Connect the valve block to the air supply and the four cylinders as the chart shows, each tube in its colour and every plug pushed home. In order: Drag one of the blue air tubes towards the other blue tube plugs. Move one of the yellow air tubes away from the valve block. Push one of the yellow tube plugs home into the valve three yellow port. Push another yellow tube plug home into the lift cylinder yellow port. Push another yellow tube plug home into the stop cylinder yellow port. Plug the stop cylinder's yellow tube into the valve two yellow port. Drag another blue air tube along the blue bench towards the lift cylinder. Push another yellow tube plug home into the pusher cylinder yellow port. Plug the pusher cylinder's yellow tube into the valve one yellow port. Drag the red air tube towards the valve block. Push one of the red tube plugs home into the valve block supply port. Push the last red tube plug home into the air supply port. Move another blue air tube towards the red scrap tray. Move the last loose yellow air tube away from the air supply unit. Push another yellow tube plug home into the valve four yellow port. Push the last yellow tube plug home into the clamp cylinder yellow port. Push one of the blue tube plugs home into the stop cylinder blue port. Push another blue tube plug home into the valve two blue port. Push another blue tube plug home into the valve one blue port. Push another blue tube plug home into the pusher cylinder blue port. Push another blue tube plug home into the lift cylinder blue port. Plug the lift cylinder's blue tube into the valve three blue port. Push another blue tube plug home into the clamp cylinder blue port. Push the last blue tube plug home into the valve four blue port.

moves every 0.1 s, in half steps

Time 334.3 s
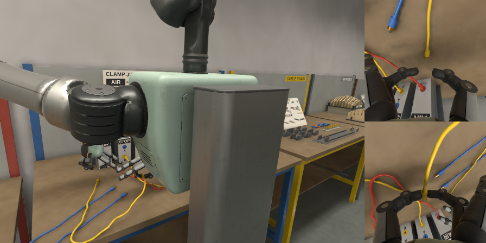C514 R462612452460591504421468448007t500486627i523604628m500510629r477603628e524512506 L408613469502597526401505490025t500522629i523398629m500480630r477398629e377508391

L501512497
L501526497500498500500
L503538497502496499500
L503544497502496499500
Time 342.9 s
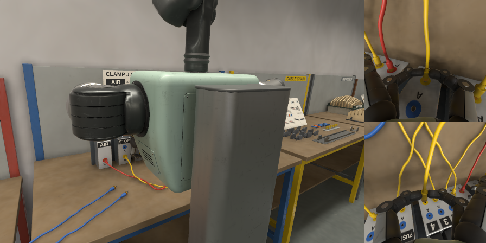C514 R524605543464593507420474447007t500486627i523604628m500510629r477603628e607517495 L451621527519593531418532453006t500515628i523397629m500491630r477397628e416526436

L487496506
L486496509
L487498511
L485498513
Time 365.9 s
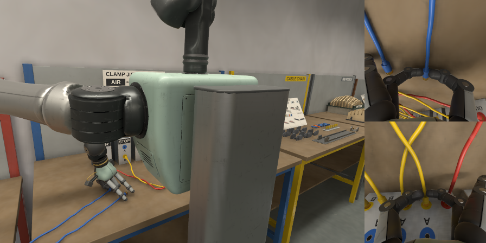C514 R480621546490598514419500442001t500489628i523602630m500508630r477601630e549516512 L429631453517597520412506547006t500515628i523399630m500490630r477398630e376520390

Rt500519486i500492507m500471475r500492507
Ri500493506m500472476r500493506
Rt500518487i500494505m500472477r500494505
Ri500494504r500494504
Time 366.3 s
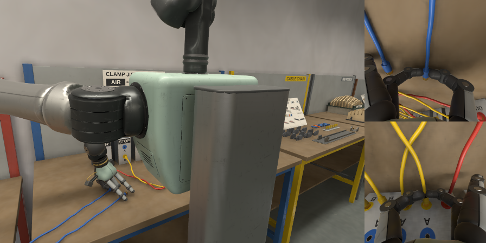C514 R480621546490598514419500442000t500490628i523594636m500507630r477594636e550516512 L429631453517597520412506547006t500515628i523399630m500490630r477398630e376520390

hold
Ri500497502r500497502
R498498501i500495503r500495503
R497496503499500498500
R495496506
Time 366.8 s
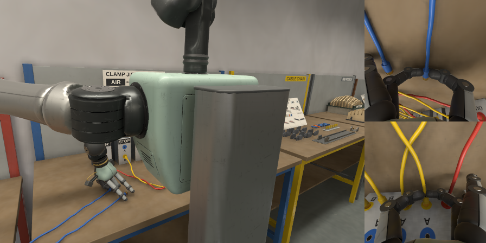C514 R480621546490598514419500442000t500490628i523588640m500508630r477588640e549516512 L429631453517597520412505547006t500515628i523399630m500490630r477398630e376520390

R494496508i500497502r500497502
R493496511
R491496511
R491496511
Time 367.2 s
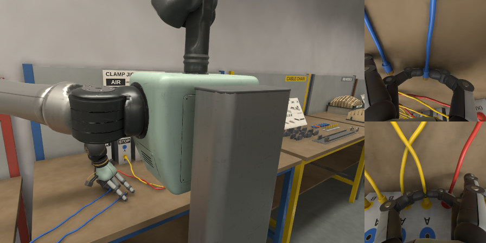C514 R480621546491599513419500442000t500490628i523584643m500508630r477584643e548516511 L429631453517597520412505547006t500515628i523399630m500490630r477398630e376521391

R492496513i500501499r500501499
hold
hold
Ri500498501r500498501
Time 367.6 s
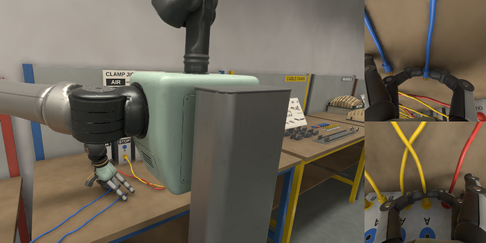C514 R480621546491599513419500441000t500490628i523584643m500508630r477584643e547516511 L429631453517597520412505547006t500515628i523399630m500490630r477398630e376521391

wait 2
R494496508t500516489i500499500m500474480r500499500
R497494503t500508495i500508495m500486490r500508495
R498496501t500497499i500513492m500501498r500513492
R498496501t500494501i500513491m500507501r500513491
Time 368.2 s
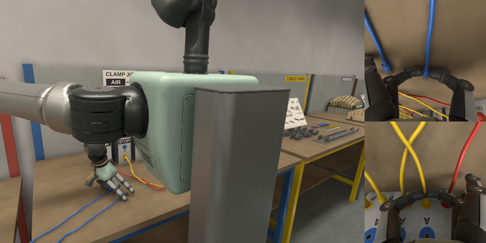C514 R480621546491599514419500441001t500489628i523589640m500508630r477589640e548516512 L429631453517597520412506547006t500515628i523399630m500490630r477398630e376521390

R500496500t500493501i500512491m500507501r500512491
R500496500t500494501i500506495m500507501r500505495
Rt500495501i500505496m500503500
R502496499t500495501m500501500
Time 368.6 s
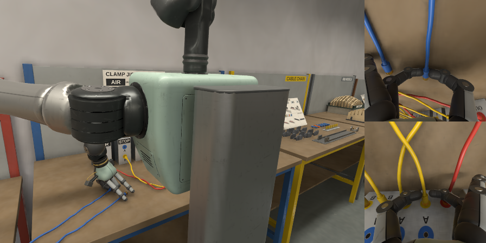C514 R480620546490599514419500442012t500485628i523597634m500515630r477596635e548516512 L429631453517597520412506547006t500515628i523399630m500490630r477398630e376520390

R504482499i500504496
R506462498501500502500i500504496
R510434497508502506500t500500501r500505496
R511414496516504512500t500502500i500503498e549456495
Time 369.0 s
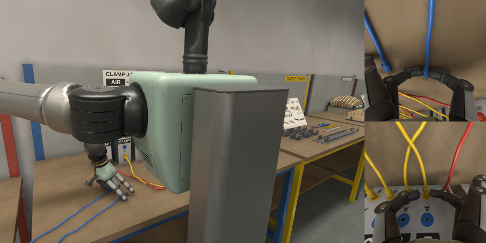C514 R481613546488598517418500442016t500481629i523599633m500515631r477595635e553512511 L429631453517597520412506547006t500515628i523399630m500490630r477398630e376520390

R513416496519504513500
R512424498519504513500i500504496r500504496
R510442499514502510500r500504496
R506460500511502507500t500501500i500502498
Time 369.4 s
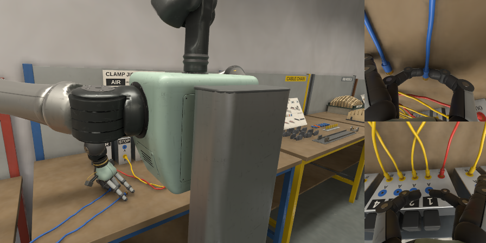C514 R483597546480593529417500444014t500483629i523602630m500515631r477599633e565505509 L429631453517597520412505547006t500515628i523399630m500490630r477398630e376520390

R502480499
R502494499
hold
hold
R501498497501500502500
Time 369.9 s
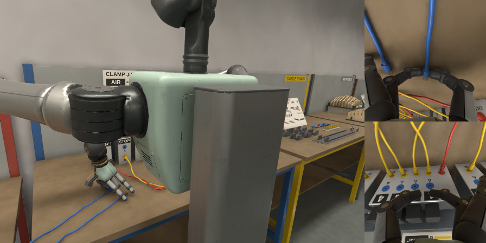C514 R483594547479592532417500445014t500484629i523603629m500515631r477599633e567504509 L429631453517597520412506547006t500515628i523399630m500490630r477398630e376520390

hold
hold
R499498498
R498498494t500498500m500502500 L501496497
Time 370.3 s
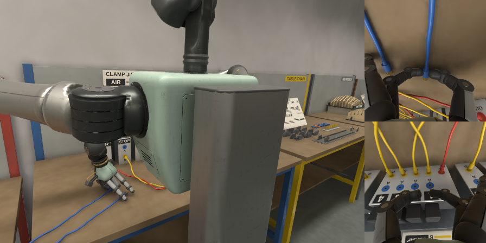C514 R483594547478592532417500445014t500484629i523603629m500515631r477599633e567504509 L429631453517597520412506547006t500515628i523399630m500490630r477398630e376520390

R494500481499506498500t500495500m500505500 L501476497499498498500
R488502462497512499500 L497452499
R478504436497516499500t500496500e459492503 L486430496499496498500
R471508415497518499500e446492502 L472418490499494496500
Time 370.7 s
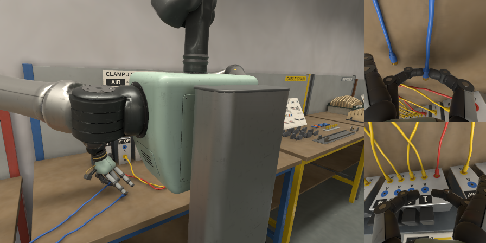C514 R480595539481593532413499452022t500480629i523603629m500519631r477599633e562503509 L428621453518596520411507545006t500515628i523399630m500490630r477398630e375515387

R465508404497520499500e435494502 L443428485499488496500
R462510401497520499500e424496499 L417446478498484494500
R463508403497518499500e421496496 L406460475498484492500
R463508403496518499500e415494489 L401468473496484493500
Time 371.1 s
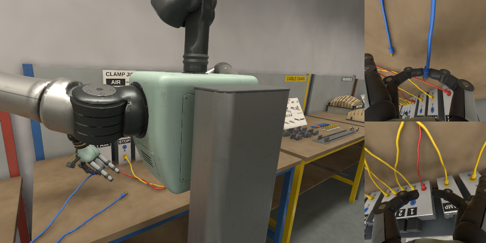C514 R473597518487594533406499465023t500479629i523603629m500520631r477599633e547502509 L412609449520596521407511536006t500515628i523399630m500490630r477398630e372510370

R463510403496518499500e407480479 L401470473495482491500
R465510402496520499500e402474470 L402472474496482487500
R463508403496520501500e399472460 L404470476495482485500
R460510406496520501500e402480455 L409472476495484485500
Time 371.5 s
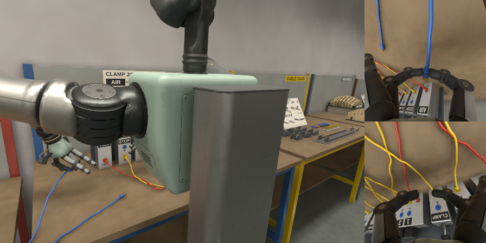C514 R464600497492594532402499479023t500479629i523603629m500520631r477599633e527496503 L390603444526594521405521523006t500515628i523399630m500490630r477398630e371510357

R455510409496520501500e401480445 L418474480498484486500
R451510413496520501500e405492444 L431478482498486488500
R449510413496520501500e412506446 L452482486497490490500
R448512414494522502500e417502436 L472488492498492492500
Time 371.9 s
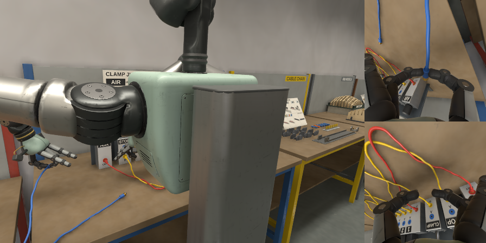C514 R453602477496595531400498494023t500479629i523603629m500520631r477599633e506494491 L374598440534592522406531512006t500515628i523399630m500490630r477398630e371510354

R448512416494522502500e422504432 L491494497
R446510416497520503500e430518438 L499496498500498500500
R446512414497520503500e431530436
R449516420497520503500e440530437
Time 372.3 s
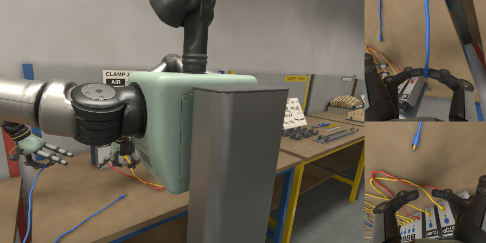C514 R440605459500596528401497511023t500479629i523603629m500520631r477599633e490497476 L372597439535591523406533510006t500515628i523399630m500490630r477398630e371510354

R458522434497518503500e449536445
R469532449497514503500e463540461
R486534475499510503500e476534476
R498530492499506503500
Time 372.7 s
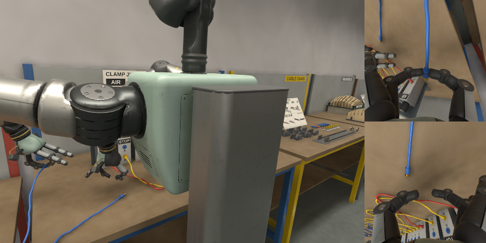C514 R433612448502596526403496522023t500479629i523603629m500520631r477599633e481504467 L372597439535591523406533510006t500515628i523399630m500490630r477398630e371510354

R504516501
R504504501
hold
hold
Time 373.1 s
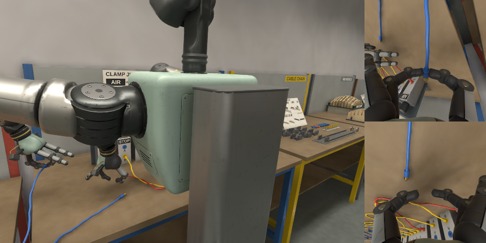C514 R433614448501597526403495523023t500479629i523603629m500520631r477599633e481506467 L373597439535591523406533510006t500515628i523399630m500490630r477398630e371510354

L502498499
hold
L505498503
R504498501 L507498502
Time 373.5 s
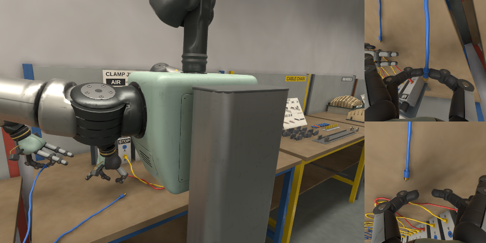C514 R433614448501597526403495523023t500479629i523603629m500520631r477599633e481506467 L372598439535591523406533510006t500515628i523399630m500490630r477398630e371510354

hold
hold
R513508494500506500500
R525518488500512500500
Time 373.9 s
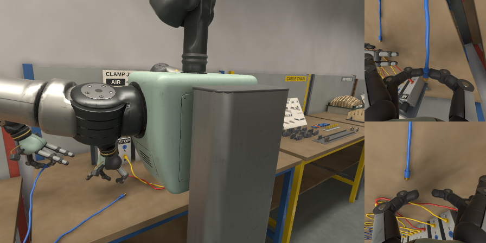C514 R433614448501597526403495524023t500479629i523603629m500520631r477599633e481507468 L373598440535591523406533510006t500515628i523399630m500490630r477398630e371510354

R534526483502516499500
R540532479502520499500
R534536481500518500500
R527538485500514500500
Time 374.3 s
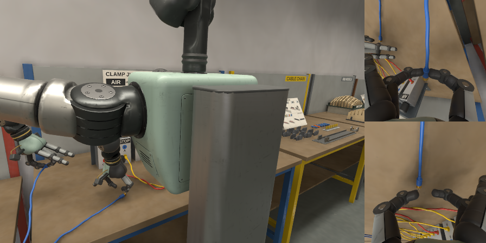C514 R441622444505596526407495537023t500479629i523603629m500520631r477599633e480512468 L373598440535591523406533510006t500515628i523399630m500490630r477398630e371510354

R517536493
R508532498
R504524499
R504516499
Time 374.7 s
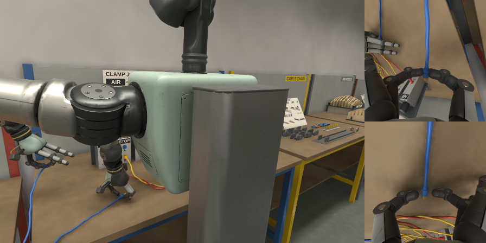C514 R443629443506596526408495540023t500479629i523603629m500520631r477599633e479518467 L373598440535591523406533510006t500515628i523399630m500490630r477398630e371510354

R504508499
hold
hold
R499502498501500502500t500501501m500498500
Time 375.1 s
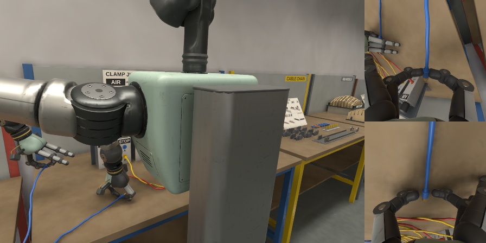C514 R443630443507596526408496540023t500479628i523603629m500520631r477599633e479519467 L373598440535591523406533510006t500515628i523399630m500490630r477398630e371510354

R498502494t500504501m500495500
hold
Rm500495500
Rt500503501m500495500
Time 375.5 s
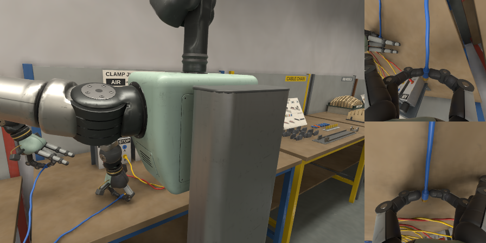C514 R442630442506596526408495540014t500483628i523603629m500515630r477599633e479519466 L373598440535591523406533510006t500515628i523399630m500490630r477398630e371510354

R502502499501500502500m500495500 L503498501
Rt500502501m500495500
Rt500498501m500499500
Rt500505497i500497503m500489493r500502498
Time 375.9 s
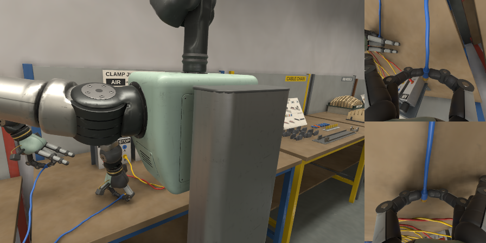C514 R442630442506596526408495540011t500484628i523603629m500512631r477599633e479519466 L373598440535591523406533510006t500515628i523399630m500490630r477398630e371510354

Rt500512492i500494505m500479484r500499501
Rt500518489m500473478r500496503
Rt500517490i500494505m500475481r500495504
Rt500518490i500494505m500475482r500494504
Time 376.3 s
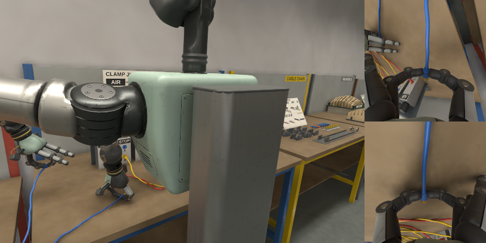C514 R442630442505596526408494540007t500485627i523600631m500509628r477595635e479519466 L373598440535591523406533510006t500515628i523399630m500490630r477398630e371510354

Ri500494505m500474482r500493505
Ri500503497r500507494
Rt500517489i500506494r500512490
Ri500509491r500511491
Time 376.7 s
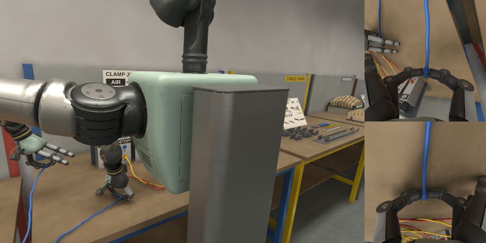C514 R442630442505596526408494540006t500486627i523603629m500510629r477599632e479519467 L373598440535591523406533510006t500515628i523399630m500490630r477398630e371510354

Ri500506494r500507494
Ri500501500
Ri500497503
Rm500474480
hold
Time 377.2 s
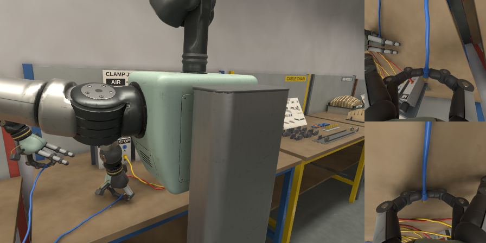C514 R442630442505596526408494540006t500486627i523604628m500510629r477604628e479519466 L373598440535591523406533510006t500515628i523399630m500490630r477398630e371510354

hold
hold
R503478501501498502500
R506454505501496502500
R520436523501488504500
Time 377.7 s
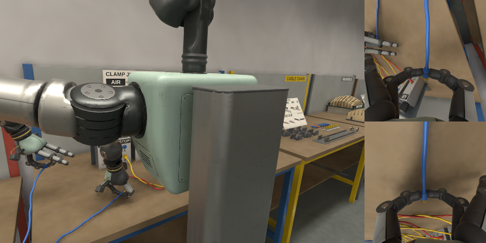C514 R442626442504596526408494538006t500486627i523603628m500510629r477604628e480516468 L373598440535591523406533510006t500515628i523399630m500490630r477398630e371510354

R535432545502482506500
R550444566502478506500
R560462577501476504500 L507498502
R562472583501476504500 L516498512499494498500
